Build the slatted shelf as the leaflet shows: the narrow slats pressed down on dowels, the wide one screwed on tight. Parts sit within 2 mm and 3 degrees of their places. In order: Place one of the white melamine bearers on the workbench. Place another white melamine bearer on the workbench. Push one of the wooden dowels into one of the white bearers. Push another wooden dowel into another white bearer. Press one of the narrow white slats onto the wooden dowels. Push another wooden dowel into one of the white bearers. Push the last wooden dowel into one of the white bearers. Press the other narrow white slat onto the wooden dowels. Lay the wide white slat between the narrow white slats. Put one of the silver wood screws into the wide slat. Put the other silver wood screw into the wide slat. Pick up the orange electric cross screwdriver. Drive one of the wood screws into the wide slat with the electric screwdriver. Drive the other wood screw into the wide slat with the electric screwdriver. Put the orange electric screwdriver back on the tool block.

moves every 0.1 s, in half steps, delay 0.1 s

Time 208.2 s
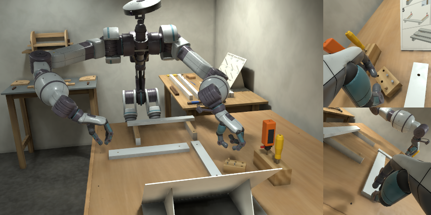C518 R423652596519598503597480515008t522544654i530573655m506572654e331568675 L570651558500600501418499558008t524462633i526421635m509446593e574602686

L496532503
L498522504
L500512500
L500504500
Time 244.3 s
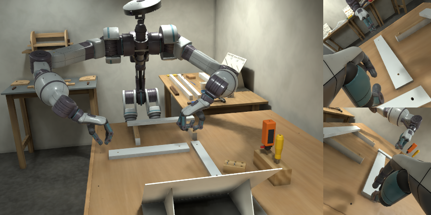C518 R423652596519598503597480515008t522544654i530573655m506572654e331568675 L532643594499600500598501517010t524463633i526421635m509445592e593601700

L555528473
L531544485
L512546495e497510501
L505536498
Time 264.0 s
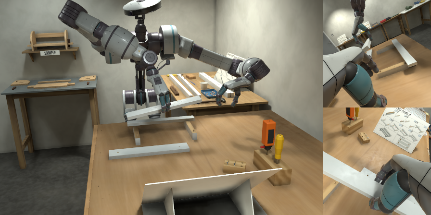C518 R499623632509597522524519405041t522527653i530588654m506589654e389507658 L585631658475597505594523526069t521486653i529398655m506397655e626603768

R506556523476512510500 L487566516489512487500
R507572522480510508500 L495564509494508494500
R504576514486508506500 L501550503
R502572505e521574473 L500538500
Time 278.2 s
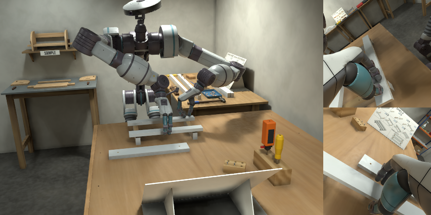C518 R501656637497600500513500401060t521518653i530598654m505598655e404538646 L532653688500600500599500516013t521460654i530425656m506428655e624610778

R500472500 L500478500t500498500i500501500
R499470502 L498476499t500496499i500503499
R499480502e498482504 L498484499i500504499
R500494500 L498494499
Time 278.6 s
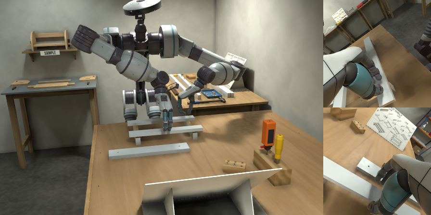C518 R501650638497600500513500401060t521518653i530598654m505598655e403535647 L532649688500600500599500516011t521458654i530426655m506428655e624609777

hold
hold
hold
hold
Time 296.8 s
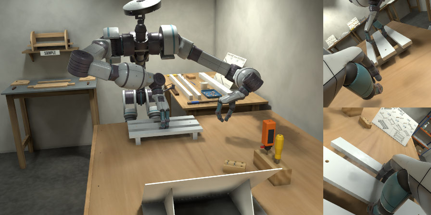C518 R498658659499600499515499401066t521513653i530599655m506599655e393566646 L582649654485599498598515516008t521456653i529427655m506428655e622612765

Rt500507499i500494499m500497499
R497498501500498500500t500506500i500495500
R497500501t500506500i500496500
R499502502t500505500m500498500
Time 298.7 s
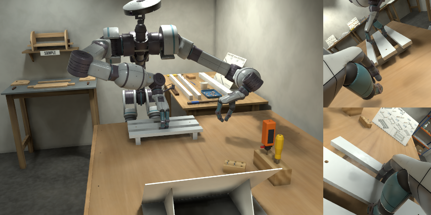C518 R498658659499600500515500401066t521512653i530598655m506599655e393566646 L582649654485599498598515516008t521456653i529427655m506428655e622612765

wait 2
R500500500
R499502502
R497504501
hold
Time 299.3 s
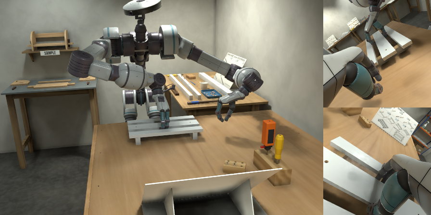C518 R498658659499600500514500401066t521512653i530598654m506599655e394566646 L582649654485599498598515516008t521456653i529427655m506428655e622612765

R500502500
R500502500e503496499
hold
hold
R500504500t501506500i500496500
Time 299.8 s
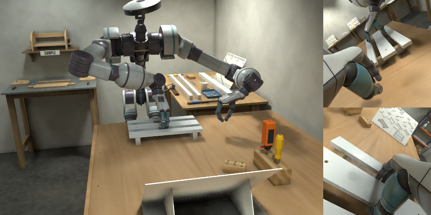C518 R498658659499600500514500401066t521512653i530598654m506599655e394566646 L582649654485599498598515516008t521456653i529427655m506428655e622612765

Rt500502500i500499500m500499500
Rt500499500i500501500m500501500
hold
Rt500499500i500501500m500501500
Rt500499500i500501500m500502500
Rt500497500i500503500m500504500
Rt500494500i500508500m500510500
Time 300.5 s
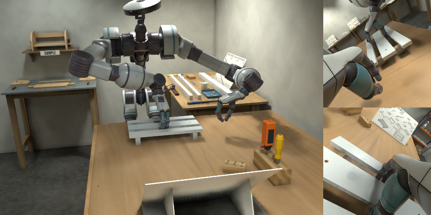C518 R498658659499600500514500401069t521510653i530600654m506600655e394566646 L582649654485599498598515516008t521456653i529427655m506428655e622612765

Rt501496500m500512499
Rt501499500m500512499
Rt501502500i500502500m500508499
Rm500506500
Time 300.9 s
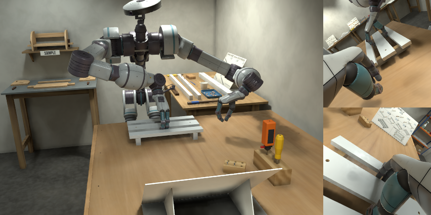C518 R498658659499600500514500401082t521506653i530607654m506608654e394566646 L582649654485599498598515516008t521456653i529427655m506428655e622612765

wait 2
R499502497m500503500 Lt500502501i500497501m500501499
Rm500502500 Lt499514503i499483503m501508493
Lt499534503i496463502m502520470
Rm500501501 Lt500548499i494452498m502518452
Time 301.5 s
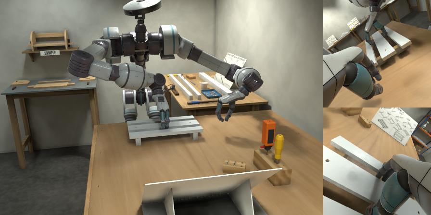C518 R498658659499600499514499401081t522507653i530608655m506611654e394566646 L582649654485599497598515516013t521460654i529422656m506430652e622612765

Lt501543496i493461495m502507452
Rm500500501 Lt501527495i496479495m501500472
hold
Lm500499495
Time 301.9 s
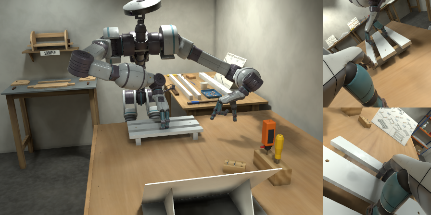C518 R498658659499600499514499401081t522507653i530608655m506610655e394566646 L582649654485599497598515516080t521510653i522373654m508447598e622612765

Rm500499500
hold
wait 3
Rm500499499
R500500500 L500496496501498498500t500491502i499503501
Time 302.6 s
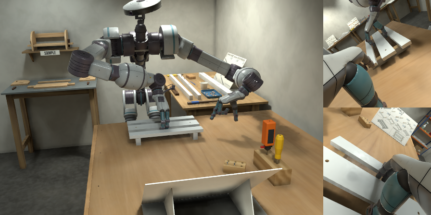C518 R498658659499600499514499401081t522507653i530608655m506609655e394566646 L582649654485599498598515516085t521514652i522372653m508446593e622612765

R500496500 L497490489501496498500t500487502i499507502
R500490500 L495484484500494500500t500485501i500510501
R501484498 L493480478500490500500t500488500i500511500
R502478496 L494476472501488498500t500490500i500509500
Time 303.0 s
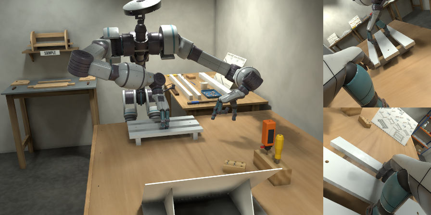C518 R498657659499600500514500401080t522507653i530608655m506608654e393565646 L581647652485599497597515519065t521499653i521382655m508446593e621612764

R502476496m500500501e498478499 L491472466501486498500t500490500i500508500
R501472498 L490468459501482498500t500491496i500509500
R500470500 L491466452501480498500t501489489i500510496
R499466502 L492470446501478498500t502490484i500509491
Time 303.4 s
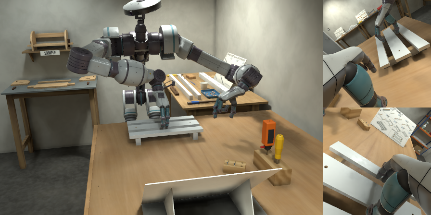C518 R498651658499600500514500401080t522507653i530608655m506608655e393562645 L579641644487599497594513530047t522487651i521393655m508446593e621612759

R502462501 L490478438501476498500t502493486i502509486
R501452498500498500500e492466502 L491488432501474498500t502494490i503508484
R494446494500494500500 L496492426501474498500t501493495i503509489
R479448484499486497500 L499496425501472498500t500491498i502509495
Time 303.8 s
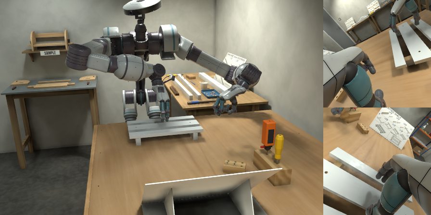C518 R498643658499600499515500401080t522507653i530608655m506608655e392557646 L578637631489599497588512546029t524476635i524407638m508446593e618613750

R460466472499476497500e413466519 L496506426502472496500t499491499i501510499
R446482458497470496500 L496506426500474496500t500494500i501510500
R440492455498466495500e380480538 L496504426499474497500i500505500e483500455
R439496452498466495500 L496504426499472497500t500495500i500504500
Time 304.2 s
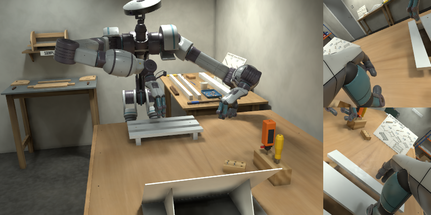C518 R490636652500600498532498405080t522507653i530608655m506608655e376550650 L577637615491600497578509562014t524467633i526419635m508446593e613614739

R439500452498466495500 L499506425500472496500t500502499i500503499
R439502452498466495500e389494556 L496506423500474496500t501494497i502511496m500500497
R439502449498464495500 L493504424502474496500t500501500i500501500m500500501
R439500449497464494500 L492504426501474498500t500498501m500500501
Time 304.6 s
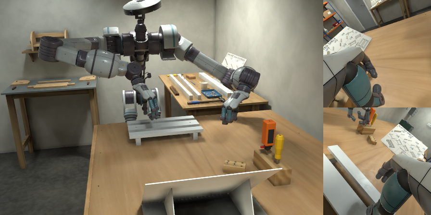C518 R478636642504600497554495416080t522507653i530608655m506608655e353548660 L577638600493600497565507576007t525463632i527426633m509446591e608613728

R439504449498466495500e419486554 L495508429500472496500i499495502
R441502448498466495500 L497506428500472496500e473498452
R445502450498466495500 L498504427500474496500t500499500
R446496449498466495500e462470537 L497496424499474497500
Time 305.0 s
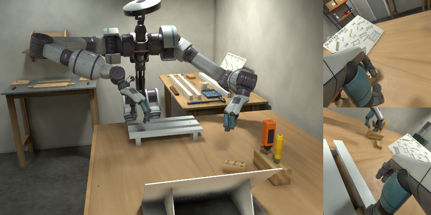C518 R466636632508600497574492433080t522507653i530608655m506608655e337544670 L576639585495600498549504587008t524463634i526422635m509446593e602613717

R444506452500468496500e469484529 L495506432500474496500
R447504454500470496500 L496504435500476496500
R455504460499474497500 L499506443500480496500
R463500462497478496500e485508512 L499504447499482497500
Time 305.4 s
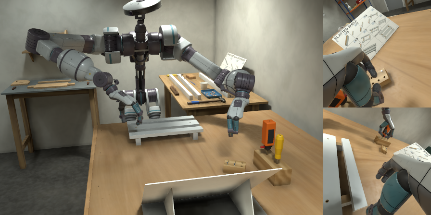C518 R455637623511599498587489451080t522507653i530608655m506608655e331539677 L575639570497600499533502594008t524462633i526422635m509446593e594609706

R464502465497476496500e470554518 L499506450499482497500
R456504463499472497500 L497502442500478496500
R449502459497470496500 L494504434502476496500
R444510457497468496500 L493512433502476496500
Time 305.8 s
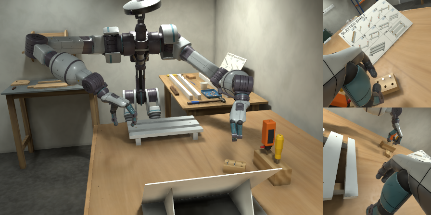C518 R447637615514599499594487468080t522507653i530608655m506608655e327546680 L575639559498600499519501598008t524462633i526422635m509446593e587605697

R439516452498466495500 L494524438502478496500
R443528449498466495500 L495536454500484496500
R448538450497466496500 L497548471499490497500
R454544455497470496500 L500552487
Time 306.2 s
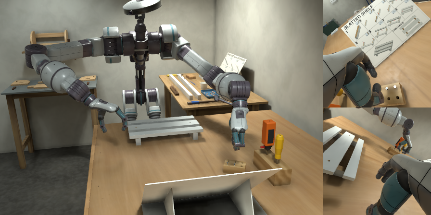C518 R435641605518598501598482492080t522507653i530608655m506608655e324560682 L573645547499600501506499600008t524462633i526422635m509446593e575600686

R457540461499474497500 L502548496498498499500
R461536470498478499500 L504540502
R469530477497482501500 L504534502
R477524483497488501500 L502526501
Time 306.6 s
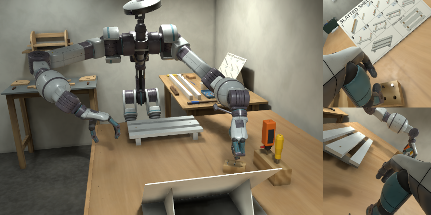C518 R426649598520598503597480510080t522507653i530608655m506608655e329569678 L573654546500600500504500600008t524462633i526422635m509446593e572603685

R484518487500492500500 L502518501
R492508494 L500508500
hold
R500500500499500502500
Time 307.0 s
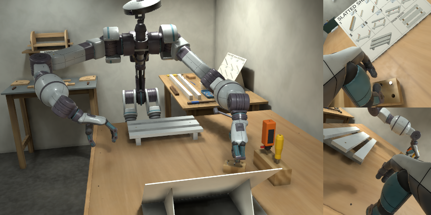C518 R423652596520598504597480515080t522507653i530608655m506608655e331572676 L574657546500600500504500600008t524462633i526422635m509446593e571604685

hold
L500502500
L499512502
L497524501
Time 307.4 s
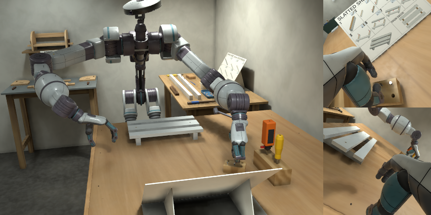C518 R423652596519598503597480515080t522507653i530608655m506608655e331571676 L574658547500600500504500600008t524462633i526422635m509446593e571604686

L497528501
L499522502
L501516503
L502512501
